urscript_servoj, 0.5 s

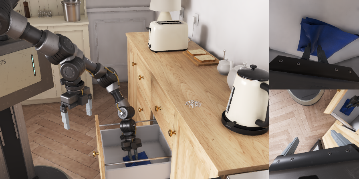R joints 135 -9 -131 103 -33 34 -157, 457 12 898, 0 0 -100, 0 100 0, 110. L joints 20 50 -66 66 -20 -6 51, 424 439 386, 35 -22 -91, 52 85 0, 22. Torso joints 582. Camera 1155 -629 1462, -51 75 -43, 83 56 0
servoj([2.3620, -0.1654, -2.2877, 1.8018, -0.5778, 0.5908, -2.7322]) # right
rq_move(0) # right
servoj([0.3480, 0.8714, -1.1485, 1.1567, -0.3555, -0.0965, 0.8874]) # left
rq_move(203) # left
set_torso([0.582])

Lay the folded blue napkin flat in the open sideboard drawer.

servoj([0.3289, 0.8727, -1.1437, 1.1946, -0.3419, -0.1332, 0.8997]) # left
rq_move(172) # left
